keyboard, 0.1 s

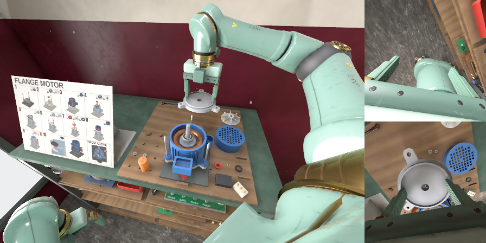R 64 260 412, 1 100 0, 93 0 -37, 86. L -333 573 69, 0 100 0, 83 0 56, 110. Base. Head -34 43. Camera 1323, 0 68 74, 100 0 0

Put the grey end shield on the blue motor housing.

R> a7 r9 s23 z14
